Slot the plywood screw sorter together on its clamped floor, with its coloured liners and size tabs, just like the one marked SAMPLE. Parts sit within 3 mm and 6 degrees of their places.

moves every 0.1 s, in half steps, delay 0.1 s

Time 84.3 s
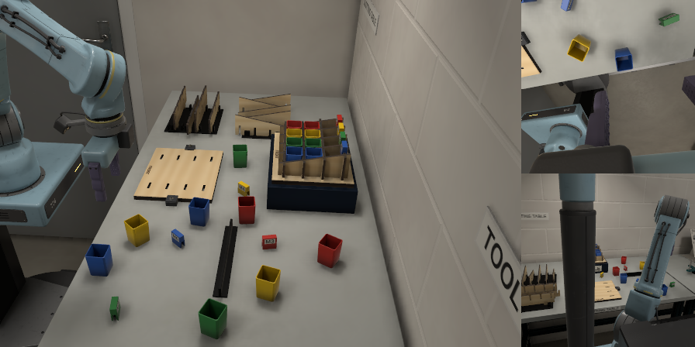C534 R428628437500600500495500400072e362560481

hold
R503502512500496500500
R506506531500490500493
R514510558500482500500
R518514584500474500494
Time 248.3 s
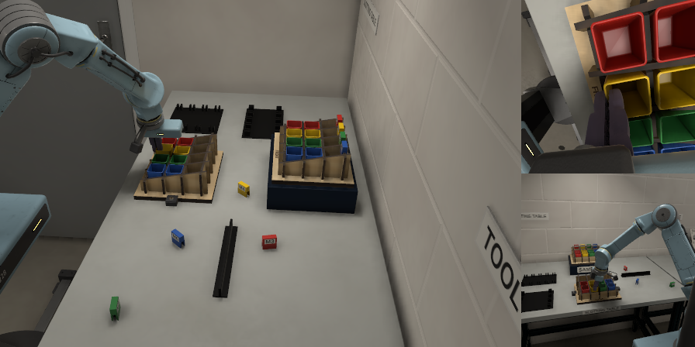C534 R429669530504597524600497495002e390570465

hold
hold
R500502500500500500510
R500502500500500500507
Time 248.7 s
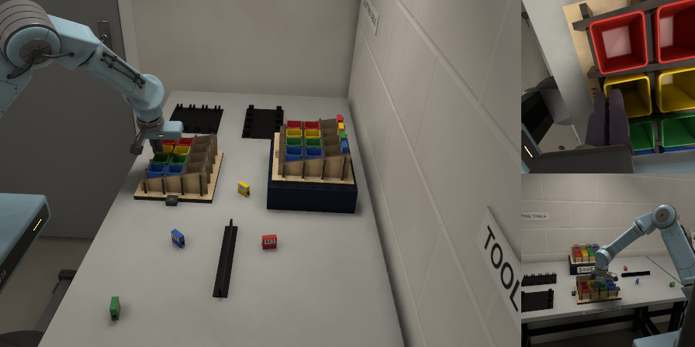C534 R428670530504597524600497495004e390570465

hold
hold
R498490499
R496474500
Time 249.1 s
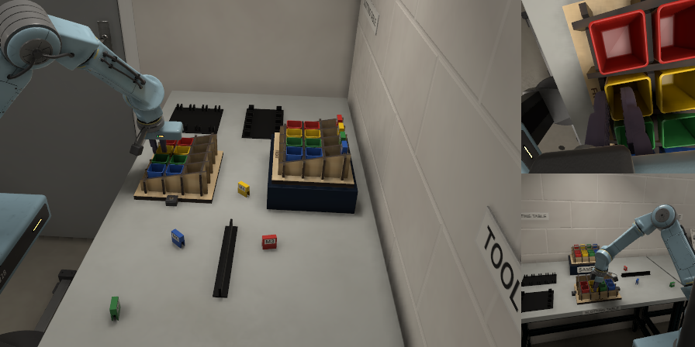C534 R428669530504597524600497495013e389570465

R496458494
R498448484
R501452468497500501500
R501468448497498501500
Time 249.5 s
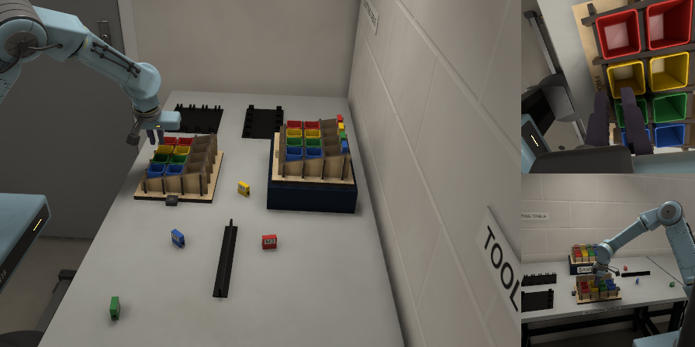C534 R428659526504597524600497495013e384565461

R500486424496496500503
R497500401495496502503
R496508387493496501500
R498510377493496501500
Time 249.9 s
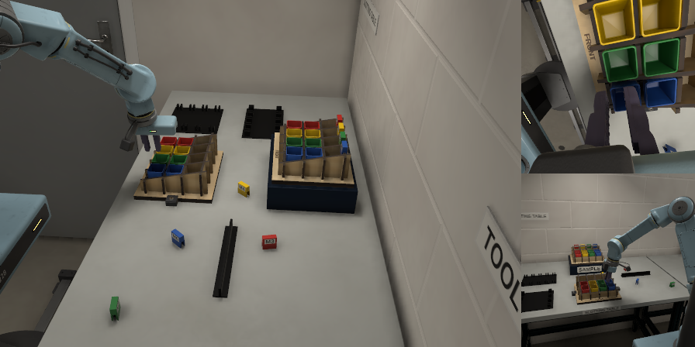C534 R428658506503598520600497498016e379561450

R500510380493496501500
R498510377493496501500
R498512379493496501500
R499512382493496501503
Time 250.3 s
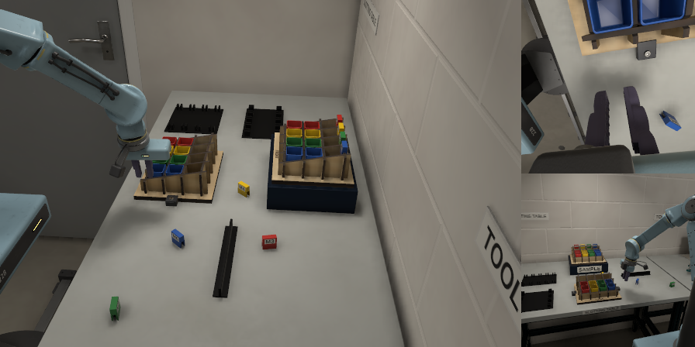C534 R427661480502599515600498501016e373559438

R498510377493496501500
R498510377494496499500e480502446
R498510377494496499500
R498512377493496501500
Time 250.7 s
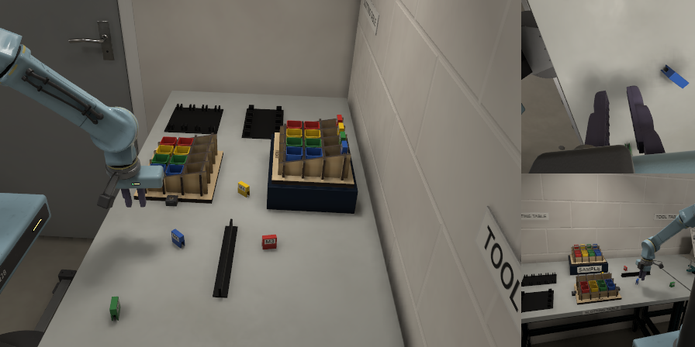C534 R427663453501599511600498504019e369559426

R498510377491496501503
R498510377491496501500
R500512380493496501500
R500512378494496499500
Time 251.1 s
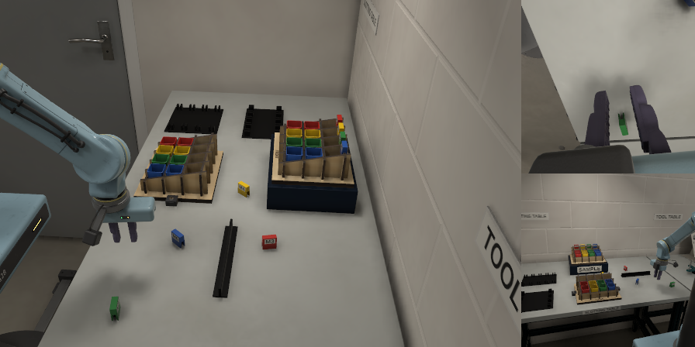C534 R427665426500600505600499507022e366561417

R499510386494496499500
R498508394494496499500
R500508415494498499500
R499506441
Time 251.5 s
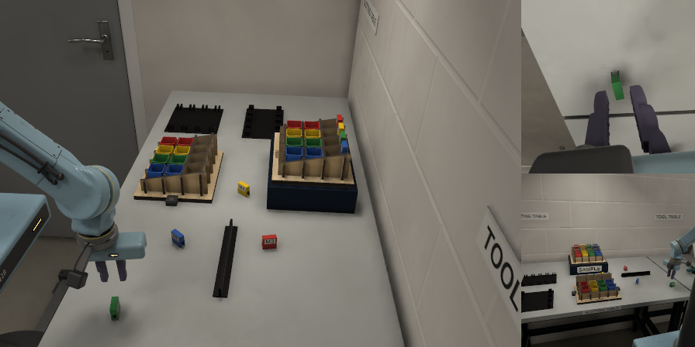C534 R427667404501600501600499510022e364565408

R500502470497498501500
R499500487
hold
R499500502
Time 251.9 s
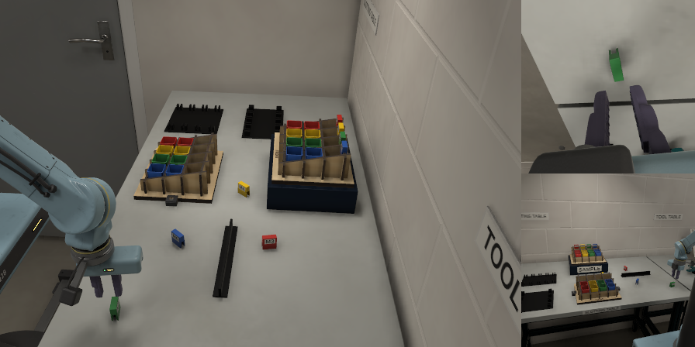C534 R427667399500600500599500510022e364566407

hold
R501506503
R501512507
R502522510500498500500
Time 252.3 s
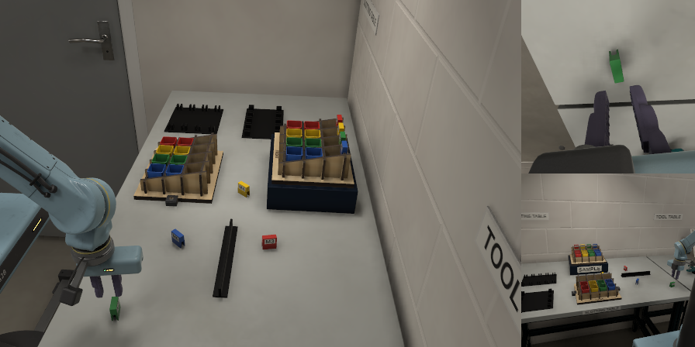C534 R427669400500600500599500510022e364566407

R502528510500496500500
R503536508
R502542505
R504536502
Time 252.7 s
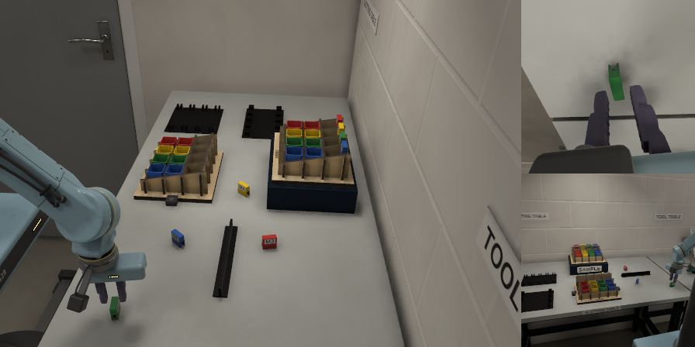C534 R428676402500600500599500512022e369569405

R504522500
R504510500
hold
hold
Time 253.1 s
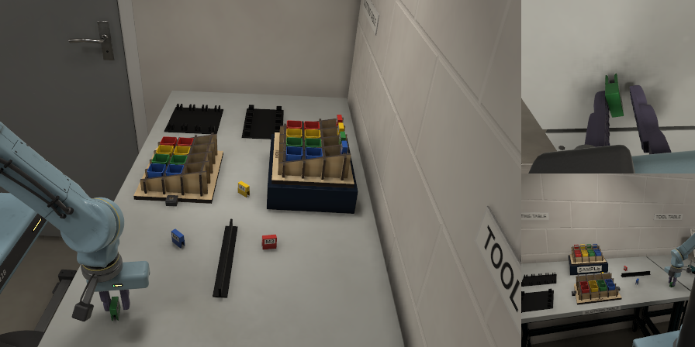C534 R429680402500600500599500512022e371571404

R500500500
hold
R500500500500500500478
hold
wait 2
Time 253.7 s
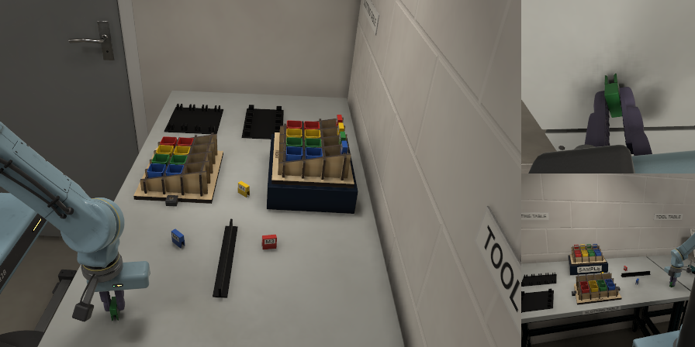C534 R429680402500600500599500512012e371571404

hold
hold
R501490503
R502474505
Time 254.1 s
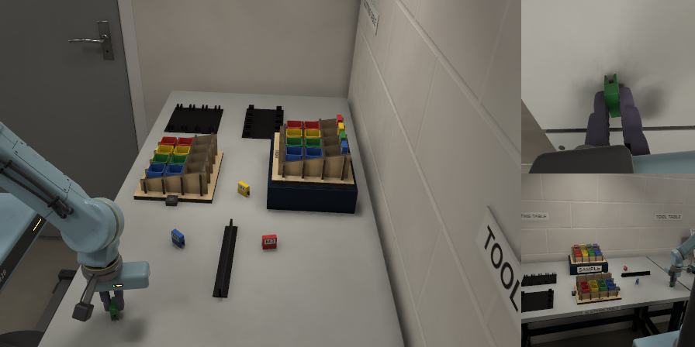C534 R429679402500600500599500512011e370571404

R504462517
R509460534500502500500
R518466560
R525474583500504500500
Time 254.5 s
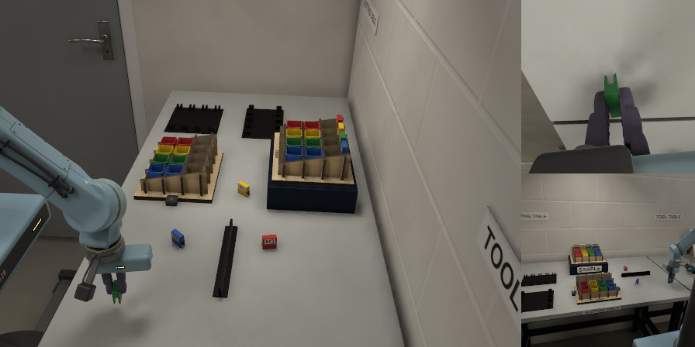C534 R431671409500600500599500511011e369567410

R532478603500504500500e522492544
R532482612500506500500
R534482613500506500500
R534480617500504500500
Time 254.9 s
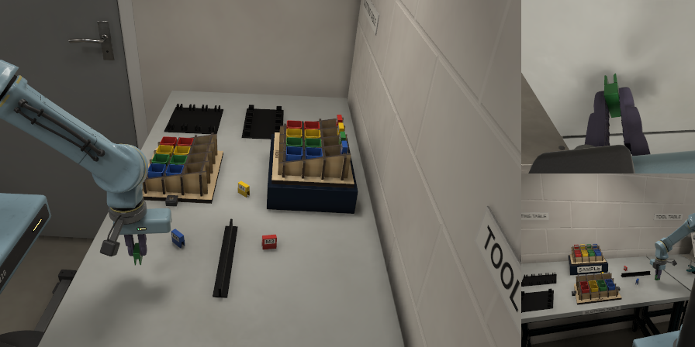C534 R438666433500600499600500507011e375565421

R535480615500504500500
R535480615502506501500
R534482617502506501500
R533482616500506500500
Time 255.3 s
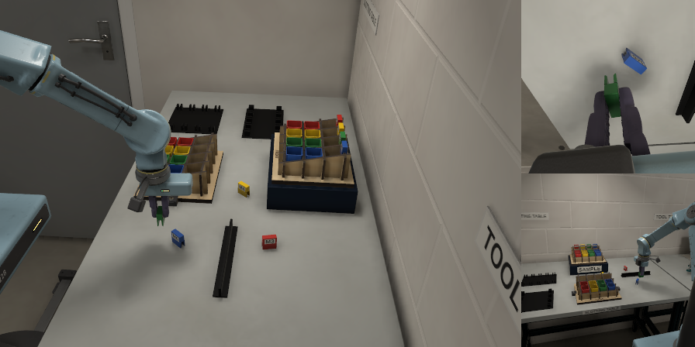C534 R445662459500600500600500503011e382566433

R533482615500504500500
R535482615500504500500
R535482615500506500500
R535482615501506498500
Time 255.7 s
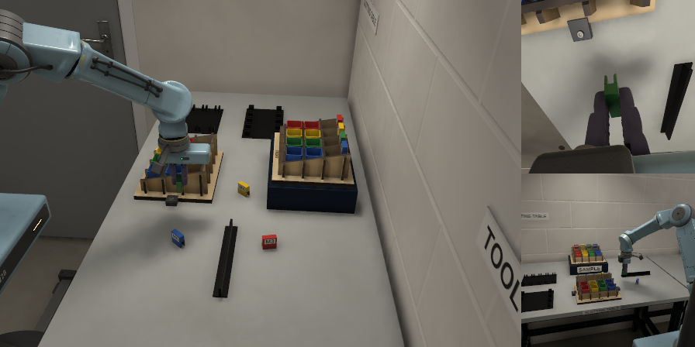C534 R452658484500600500600500499011e390570447

R533482615501504498500
R532482612500504500500e537534566
R530488598500506500500e535536561
R526498581e529536554
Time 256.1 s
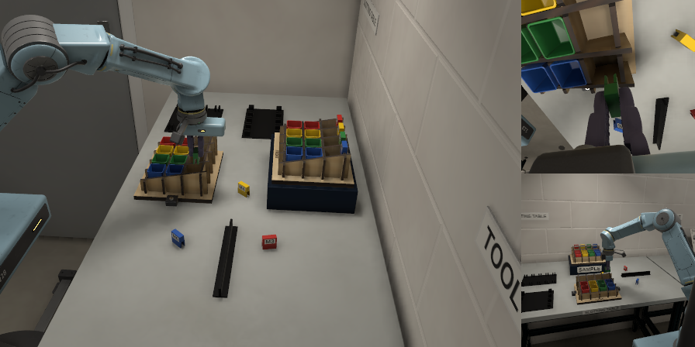C534 R459654508500600500600500495011e397577461

R517510557500502500500e522530540
R508518532
R503518512
R501510503
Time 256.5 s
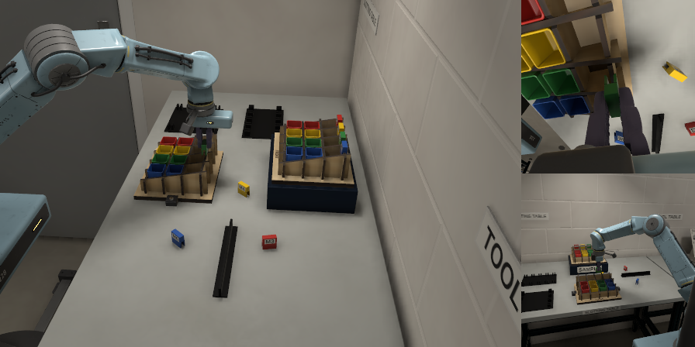C534 R461657516500600500600500494011e401582467

hold
hold
R500510500503500499500
R500520500
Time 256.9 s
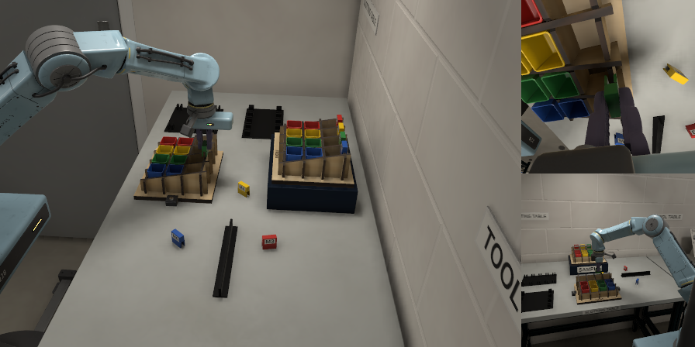C534 R461658516500600501600500494011e401582467

R501524498502502501500
R501522498
R500520500
R500516500
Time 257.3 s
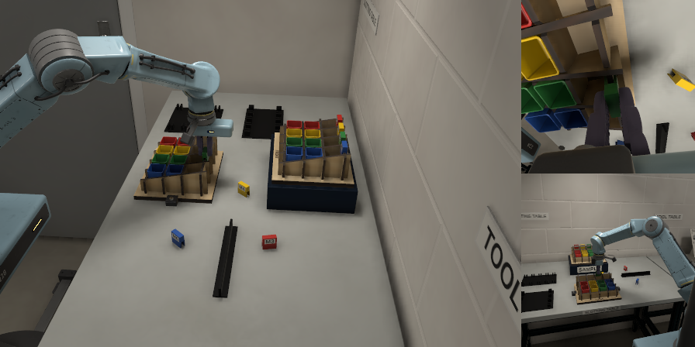C534 R461663516500600501600500494011e403584467

R500510500
hold
hold
R500500500
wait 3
R500500500500500500513
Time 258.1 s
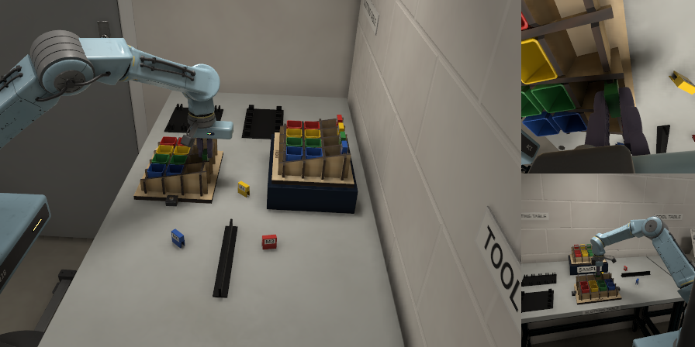C534 R461664516500600501600500494011e403584467

hold
hold
hold
R500494500
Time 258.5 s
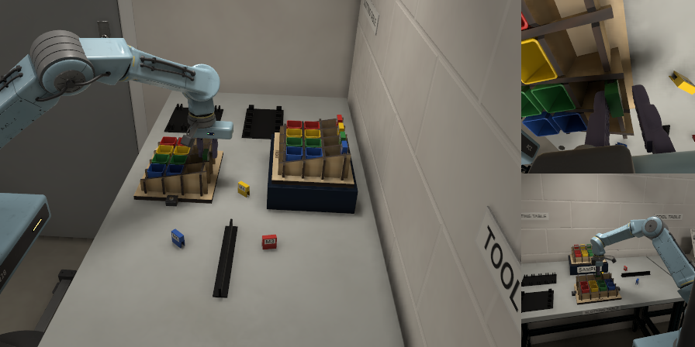C534 R461664516500600501600500494024e403584467

R496478498
R495460496500498500500
R496448485500494500500
R496452470500490500500
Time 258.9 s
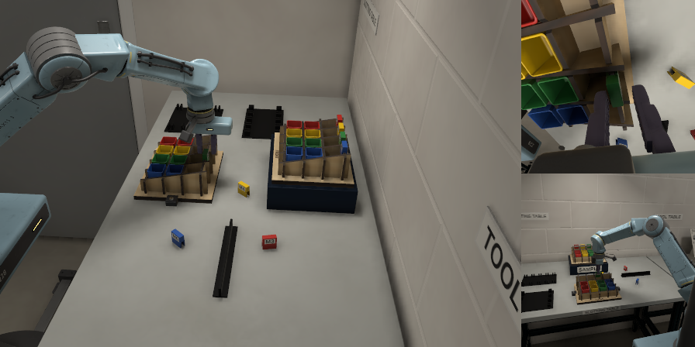C534 R461658515500600501600500495024e400580465

R492472449500482500500
R489494425500472500500
R486516400500466500500
R484528386500460500500
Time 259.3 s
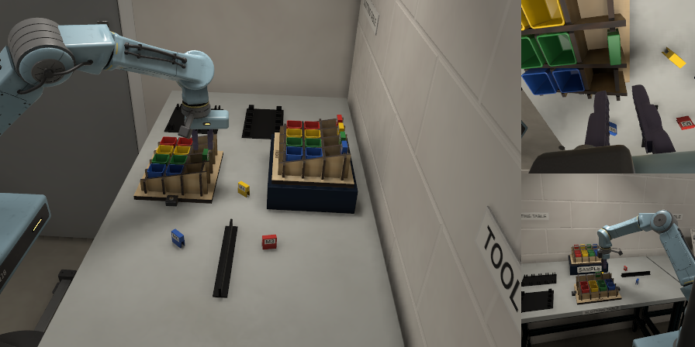C534 R459653502500600501599500511024e396575454

R481532377500456500500
R480532374498456499500
R481534372498456499500e478496414
R482532379500458500500
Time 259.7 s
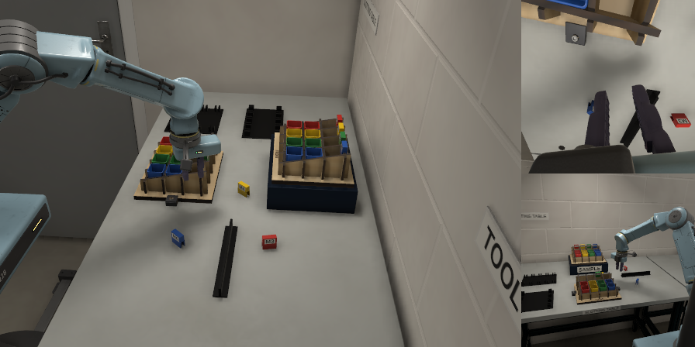C534 R455661475500600500590499543024e391573436

R485530389500460500500
R487524405500466500500
R489518430500476500500
R494512458500486500500
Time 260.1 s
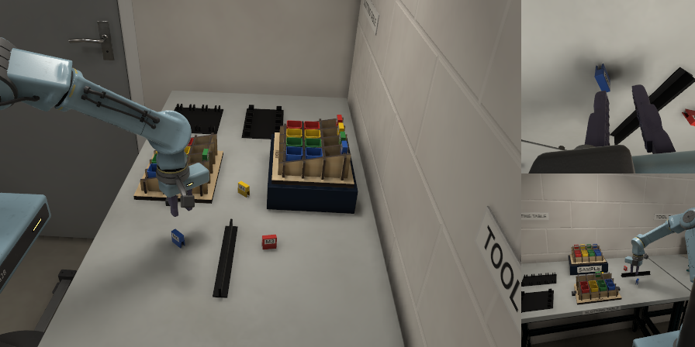C534 R452666452500600500575499566024e388573423

R496506483
R500502496
hold
hold
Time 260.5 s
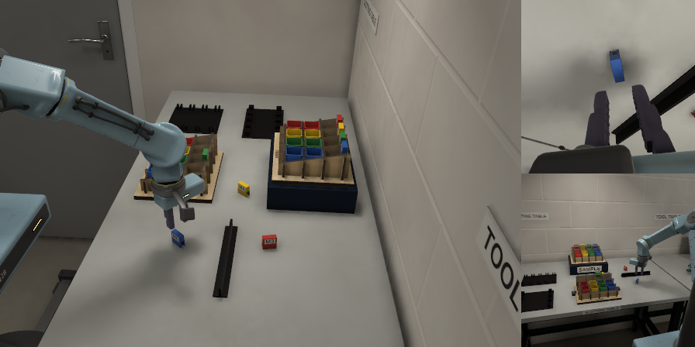C534 R451668449500600500572499569024e387574422

R498508504500498500500
R497518507
R498526510498498499500
R498530510498498499500
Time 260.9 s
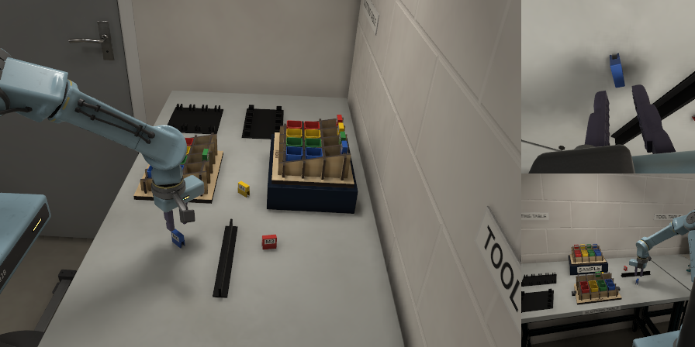C534 R451671450501600500571500570024e389575422

R499538508
R501542503
R503532503
R503516503
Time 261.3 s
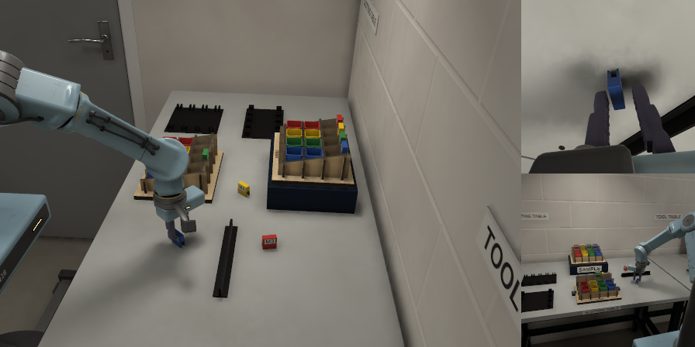C534 R451679451500600500571500570024e393579423

R503506503
hold
hold
hold
R500500500500500500476
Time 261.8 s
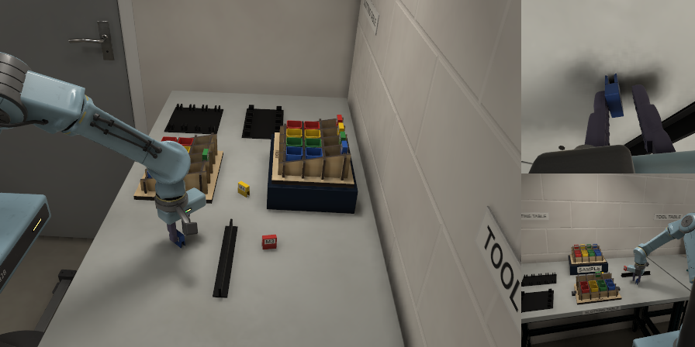C534 R451680451501600500571500570024e393579423

hold
hold
hold
hold
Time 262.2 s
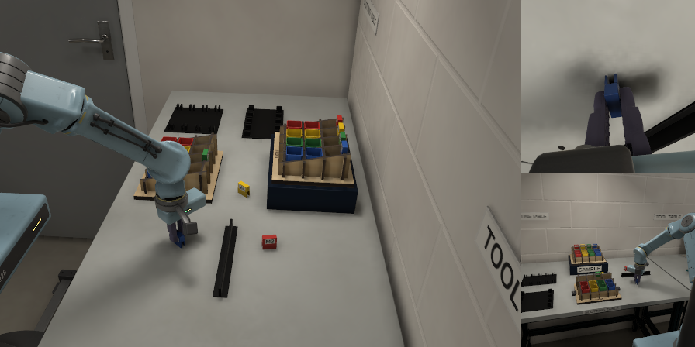C534 R451680451501600500571500570012e393579423

hold
R500488500
R501470503500502500500
R502456516500508500500
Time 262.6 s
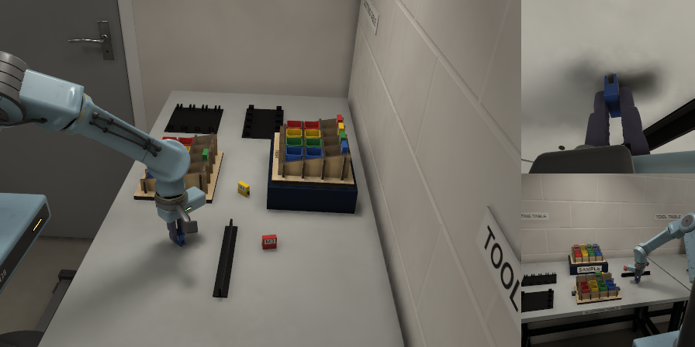C534 R452677452501600500571500570011e392578423

R506446535500516500500
R512446564500528500500
R518454590500540500500
R519462608499548502500
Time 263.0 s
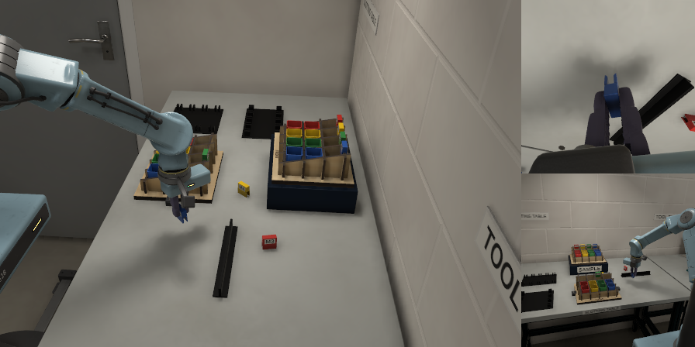C534 R454666465501600500584499554011e391573433

R522462616499552502500e520502574
R523460619500554500500e519506576
R522460616500554500500e518508580
R518470604498548499500e517512573
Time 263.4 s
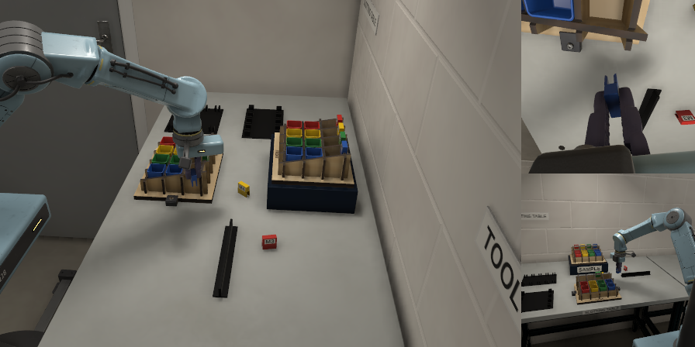C534 R458657490500600500599500516011e395574450

R514486582498538499500e516514559
R510502557500526500500
R504516530500514500500
R503520514
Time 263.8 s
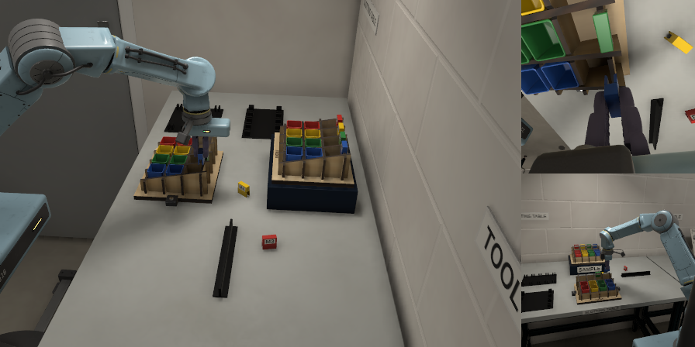C534 R460657503500600499600500495011e398577460

R500510504500502500500
R500502500
hold
hold
R501510498503500499500
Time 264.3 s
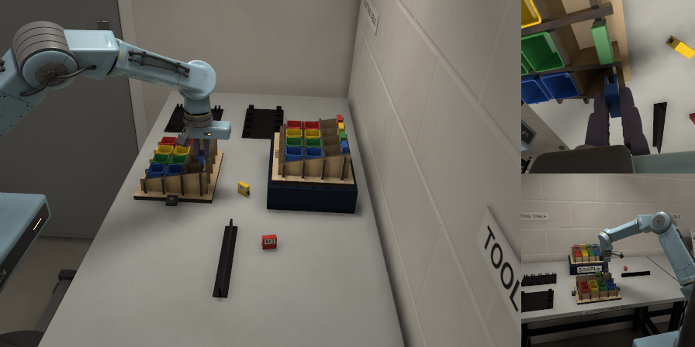C534 R461658504500600499600500494011e399578460

R501520498504500500500
R500524500
R500522500
R500520500
